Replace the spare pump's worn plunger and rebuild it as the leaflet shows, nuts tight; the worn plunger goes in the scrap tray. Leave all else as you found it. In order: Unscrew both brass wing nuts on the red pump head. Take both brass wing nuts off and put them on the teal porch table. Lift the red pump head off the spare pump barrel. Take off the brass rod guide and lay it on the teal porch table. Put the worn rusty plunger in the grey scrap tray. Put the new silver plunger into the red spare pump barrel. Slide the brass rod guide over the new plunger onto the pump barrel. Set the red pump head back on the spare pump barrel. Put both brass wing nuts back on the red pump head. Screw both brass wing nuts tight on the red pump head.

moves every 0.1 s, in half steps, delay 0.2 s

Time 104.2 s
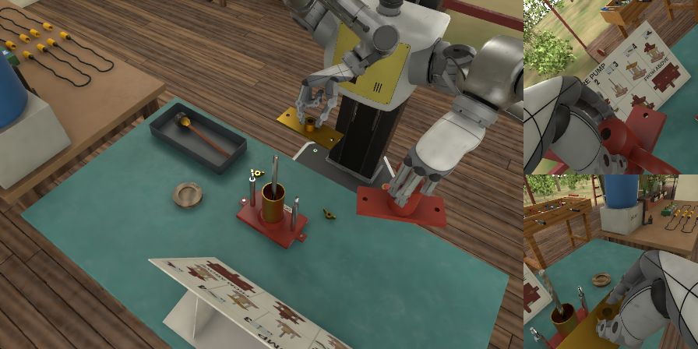C552 R529651412481579442405499530010t516532634i516570635m507549568r489547560e501576477 L566632347499600500572500570043t514479634i524420636m506420636r489453560e656628371

R446460429t503534486e480514495
R439482418497496501500t503534486e481526483
R439494418497496501500t502534486e483530475
R445504426497496501500t502534486e485532470 Lt506464488i498520495
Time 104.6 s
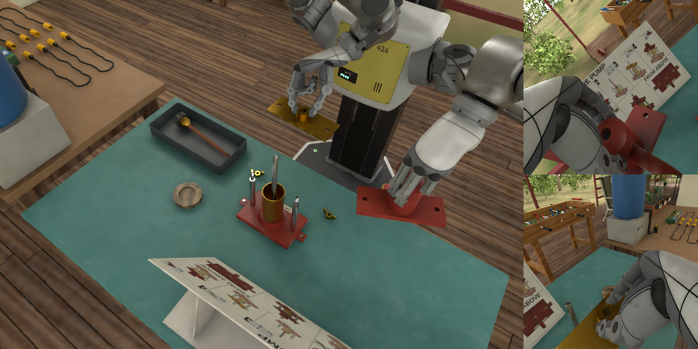C552 R520638398482579442404500530010t516533634i516570635m507549568r489547560e497578478 L565633347499600500572500570043t514479634i524420636m506420636r489453560e656628371

R455512440t502534486e490530469 Lt505464488
R473524468t502534486e494526475 Lt505464488
R492528493t502534486e495520484 Lt505464488
R501518504t502534486e498512489 Lt505464488
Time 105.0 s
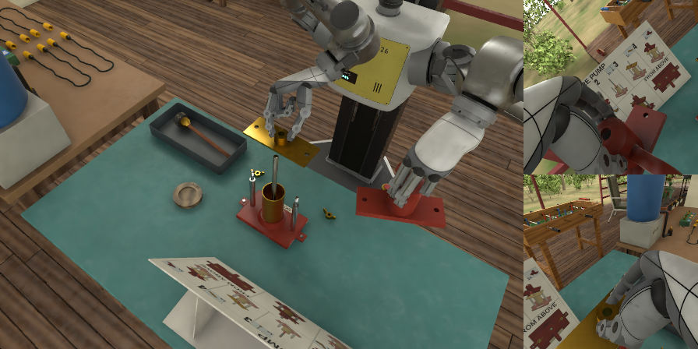C552 R508641383483580442404500528010t516532634i516570635m507549568r489547560e494583473 L565633346500600500572500570043t514479634i525420636m506420636r489453560e656628371

R502504507t502534486e500506494 Lt505464488
Rt502534486e500504494 Lt505464488
Rt502534486 Lt505464488
R501496504t502534486 Lt505464488
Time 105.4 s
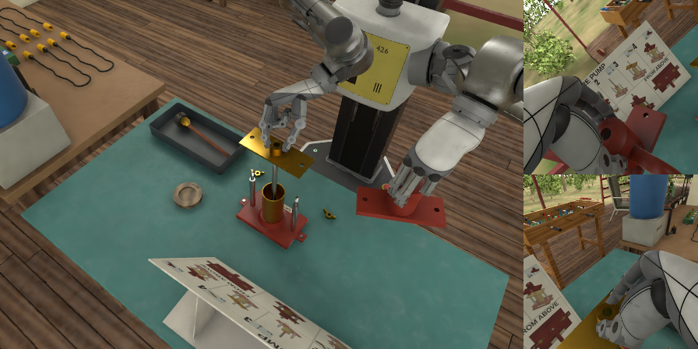C552 R508645382483579441404499527010t516532634i516570635m507549568r489547560e494585472 L565633347499600500572500570043t514479634i525420636m506420636r489453560e656628371

R501500504500498500500t502534486 Lt504464488
R500504506499496502500t502534486 Lt504464488
R498506506t502534486 Lt504464488
R498506506t502534486 Lt504464488
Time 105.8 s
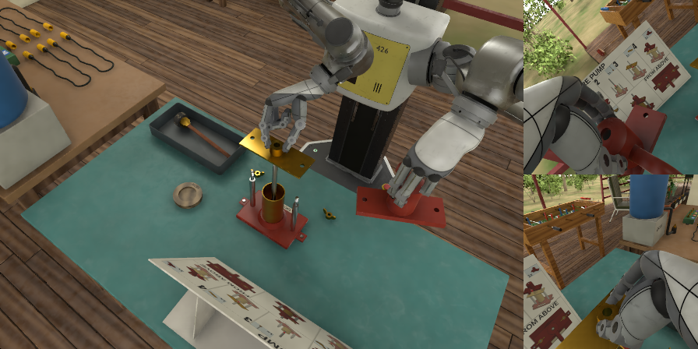C552 R508646382483579441403499526010t516532634i516570635m507549568r489547560e493585472 L565633346499600500572500570043t514479634i525420636m506420636r489453560e656628371

R500508506t502534485 Lt504464488
R500508506t502534485 Lt504464488
R501506504t502534486 Lt504464488
R501506504t501533486 Lt504464488
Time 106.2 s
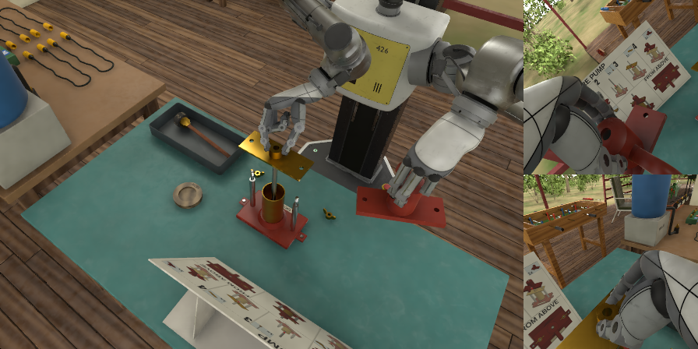C552 R508648382483579441403499526010t516533634i516570635m507549568r489547560e493586471 L565633347499600500572500570043t514479634i525420636m506420636r489453560e656628371

R500506506t501534486 Lt503464488
R500504506t501534486 Lt503464488
R500498506499498502500t501534486 Lt503464488
Rt501534485 Lt503464488
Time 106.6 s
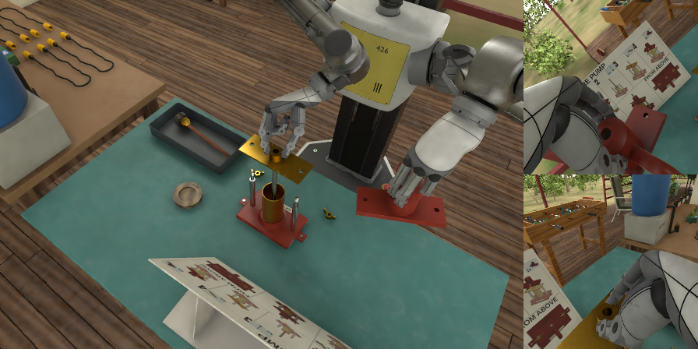C552 R508650382483579441403499526010t516533634i516570635m507549568r489547560e493587470 L565633346499600500572500570043t514479634i525420636m506420636r489453560e656628371

R501494504t501534485 Lt503464488
Rt501534486 Lt503464488
R499502504t501534486 Lt503464488i499519495
R498518506t501534486i507465485 Lt503464488
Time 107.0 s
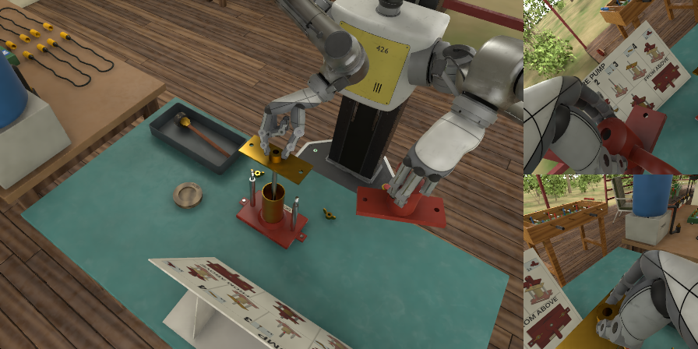C552 R508651382483579440403498525010t516533634i516570635m507549568r489547560e493587470 L565633347499600500572500570043t514479634i525420636m506420636r489453560e656628371

R500534506t501534485 Lt502464488
R500548506t501534485 Lt502464488
R501556504t501534485 Lt502464488
R501556504t501534485i507465484 Lt502464488
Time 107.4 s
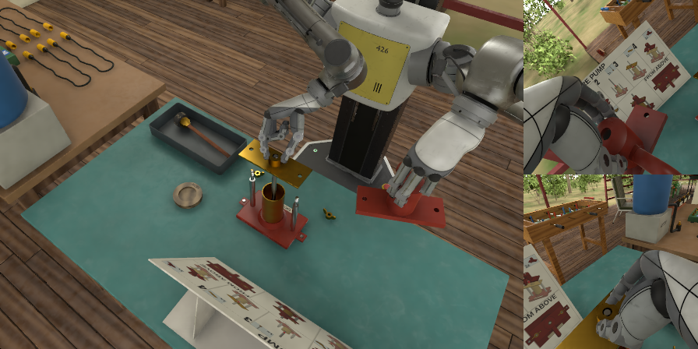C552 R508657382483579440403498525010t516533634i516570636m507548568r489547560e492590468 L565633347499600500572500570043t514479634i526420636m506420636r489453560e656628371

R500550506t501534485 Lt502464488
R500538506t501534485 Lt502464488
R500524506t501534485 Lt502464488
Rt501534485 Lt502464488
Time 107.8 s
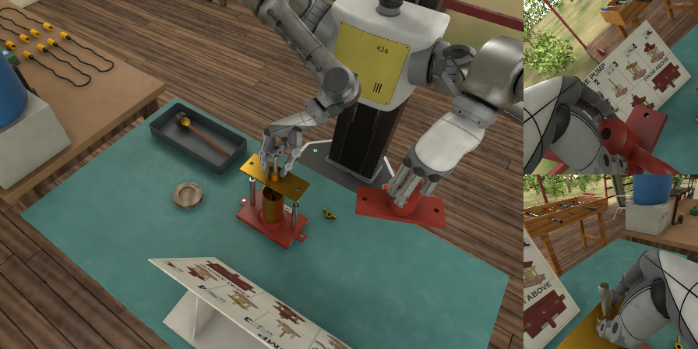C552 R508669382483579440403498525010t516533634i516570636m507548568r489547560e492595463 L565633346500600500572500570043t514479634i526420636m506420636r489453560e656628371

R501496504t501534485 Lt502464488
Rt500534486 Lt502464488
Rt500534486 Lt502464488
R501498504t500534486 Lt502464488m500517494
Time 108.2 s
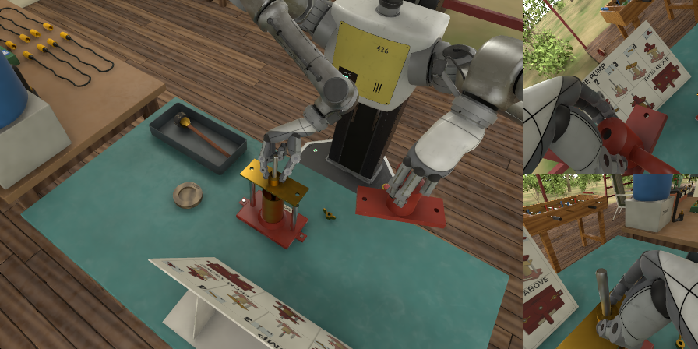C552 R508672382483579440403498525010t516532634i516570636m507548568r489547560e492596463 L565633347499600500572500570043t514479634i526420636m506420636r489453560e656628371

R501502504t500534485 Lt502464488
R501506504498502499500t500534486 Lt502464488
R500506506t500534486 Lt502464488m500517494
R500506506t500534486e507506492 Lt502464488
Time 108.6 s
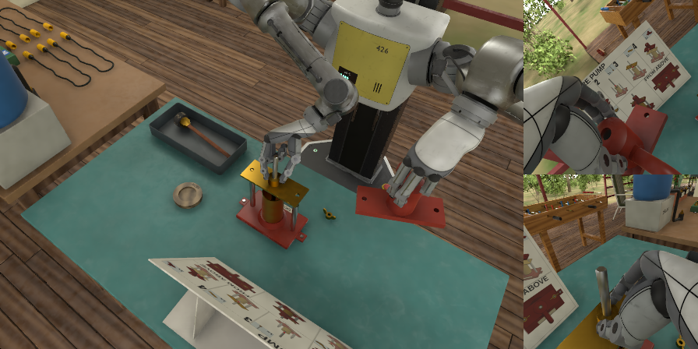C552 R508673382483578440403498525010t516532634i516570636m507548568r489547560e492597462 L565633347500600500572500570043t514479634i526420636m507420636r489453560e656628371

R501506504t500534486 Lt502464488
R501506504t500534486 Lt502464488i497519495
R501506504500500500500t500534486 Lt502464488
R501506504t500534486 Lt502464488
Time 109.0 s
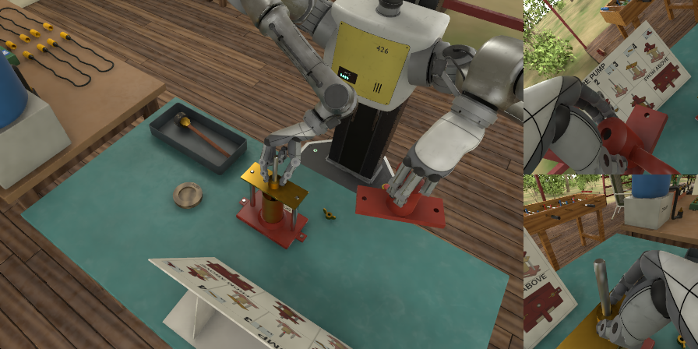C552 R508676382483578440403498526010t516532634i516570636m507548568r489547560e492597461 L565633347499600500572500570043t514479634i526420636m507420636r489453560e656628371

R501506504t500534486 Lt502464488
R500506506t500534486 Lt502464488
R500506506t500534486 Lt501464488
R501506504t500534486 Lt501464488
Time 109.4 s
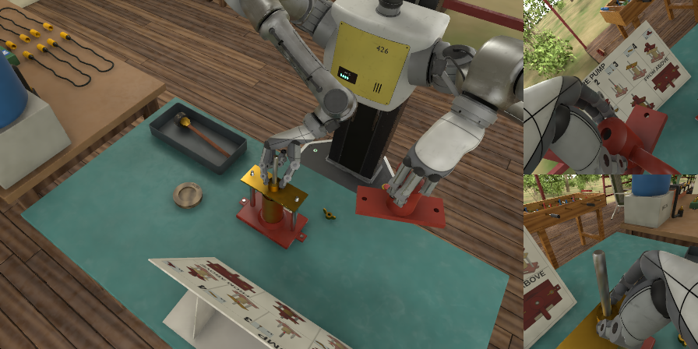C552 R508678382483578440403498526010t516532634i516570636m507548568r489547560e492599460 L565633346499600500572500570043t514479634i526420636m507420636r489453560e656628371

R501506504t500534486 Lt501464488
R501506504t500534486 Lt501464488
R501506504t499534486 Lt501464488
R498506506t499534486 Lt501464488
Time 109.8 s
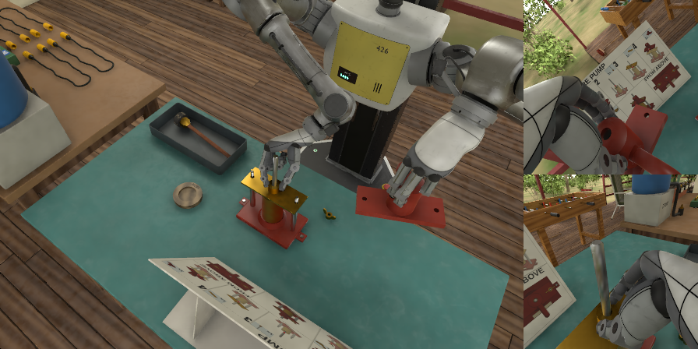C552 R508681382483578440403498526010t516532634i516570636m507548568r489547560e492600459 L565633346499600500572500570043t514479634i526420636m507420636r489453560e656628371

R498504506t499534486 Lt501464488
Rt499534485 Lt501464488
Rt499534485 Lt501464488
Rt499534486 Lt501464488
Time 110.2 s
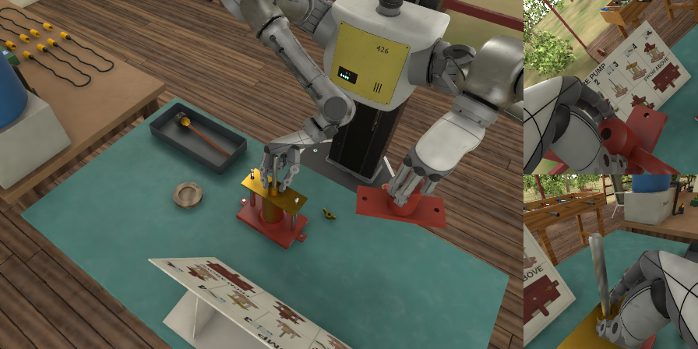C552 R508682382483578440403498526010t516532634i516569635m507548568r489547560e492601459 L566633347499600500572500570043t514479634i526420636m507420636r489453560e656628371

Rt499534486 Lt501464488
R501496504t499534485 Lt501464488
Rt499534485 Lt501464488
R499496504t499534486 Lt501464488
Rt499534486 Lt501464488
R501494504t499534486 Lt501464488
Rt499534486 Lt501464488
Rt499534486 Lt501464488
Rt499534486 Lt501464488
R501498504t499525491i505475490 Lt501464488
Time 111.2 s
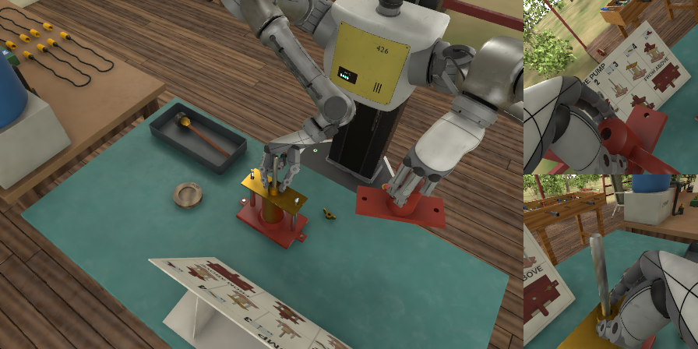C552 R508682382483578440403498526011t516532634i516569635m507548568r489547560e492601459 L565633347500600500572500570043t514479634i526420636m507420636r489453560e656628371

R499500504t499507498i501492498 Lt501464488
R499502504t500499500i499500500 Lt501464488
Ri499500500 Lt501464488
Rt500500499i500501500 Lt501464488
Rt500500499 Lt501464488
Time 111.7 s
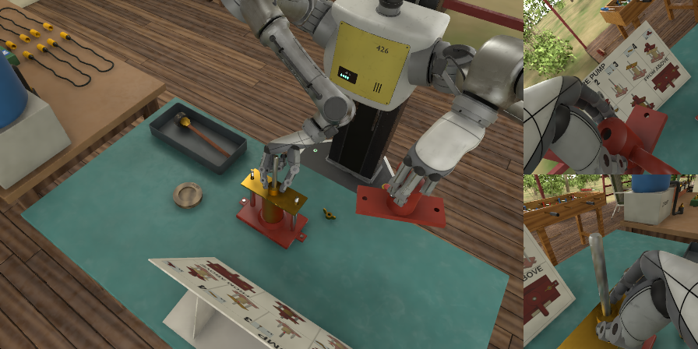C552 R508682382483578440403498526014t515530634i516571636m507549568r489547560e492601458 L566632347499600500572500570043t514479634i526420636m507420636r489453560e656628371

Rt500498500i500503500 Lt501464488
Rt499493500i500507499m500500502r500498503 Lt501464488
Rt499490500i500509499m500498507r500497507 Lt500464488
Rt499490500i500510500m500498508r500497507 Lt500464488
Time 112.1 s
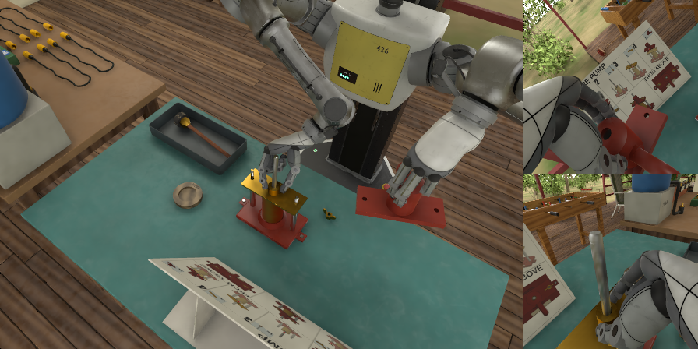C552 R508682382483578440403498526019t515527634i516575636m507548568r489546561e492601458 L565633347499600500572500570043t514479634i526420636m507420636r489453560e656628371

Ri500505500m500499508r500499506 Lt500464488
Rt500498500m500500505r500500504 Lt500464488
Rm500501503 Lt500464488
Rm500501502 Lt500464488
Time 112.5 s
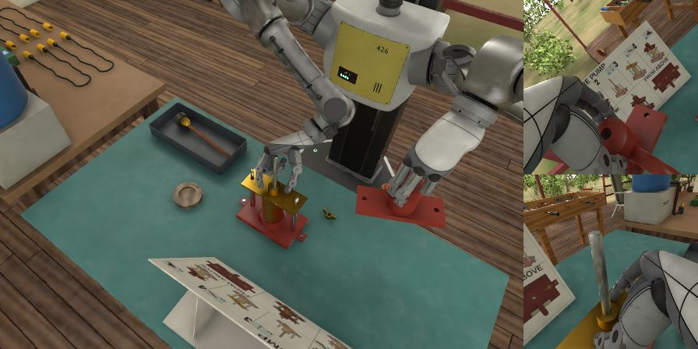C552 R508682382483578440403498526031t513518634i516583635m507546578r489543570e492601458 L565633347499600500572500570043t514479634i526420636m507420636r489453560e656628371

Rr500500501 Lt500464488
Lt500464488
R500494506 Lt500464488
R503482516 Lt500464488
R505468529 Lt500464488
R502458549 Lt500464488
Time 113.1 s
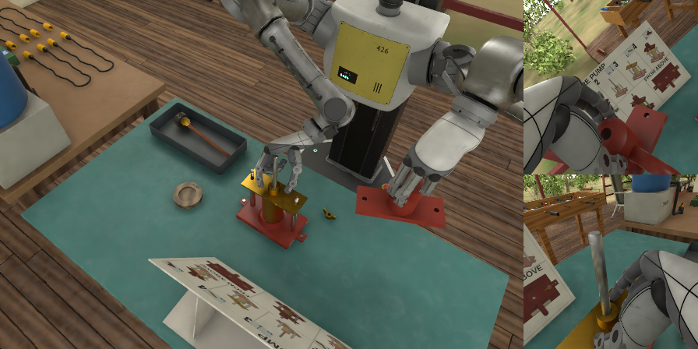C552 R508682383483578440403498526031t513518633i516583635m507547580r489543571e492600459 L565633346499600500572500570043t514479634i526420636m507420636r489453560e656628371

R492460565 Lt500464488
R471480579 Lt500464488
R454498590 Lt500464488
R446506596 Lt500464488
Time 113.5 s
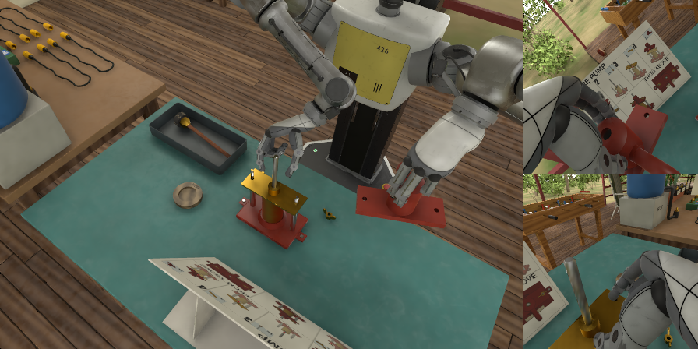C552 R507674394483578440403498525031t513518633i516583635m507547580r489543571e487593469 L566632347499600500572500570043t514479634i526420636m507420636r489453560e656628371

R446506596 L496490507t500464488
R449508594504498501500e454492567 L484490516501502498500t500464488
R453510588505492504500t500497500i500503500 L466488524501506498500t500464488
R467512567509482505500t499494500i500507500 L443488536500510500500t500464488
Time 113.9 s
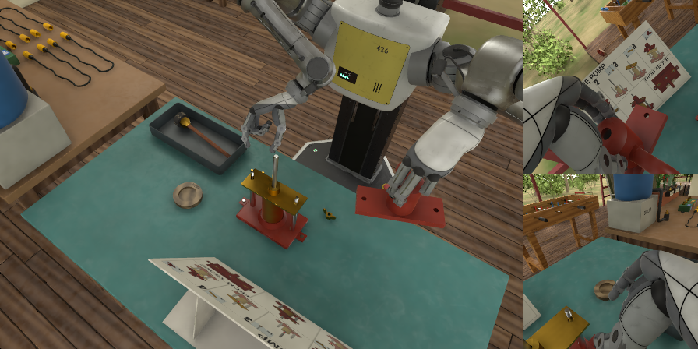C552 R496675414483578440403498525031t513518633i516583635m507547580r489543571e475591484 L565632347500600500572500570043t514479634i526420636m507420636r489453560e655628370

R479514542514474507500t499491500i500510500 L427488547502514501500t500464488
R492512518516468508500 L419488552502518501500t500464488
R499510504514468507500 L416486554502518501500t500464488
R503510499514468509500 L415486556501516503500t500464488
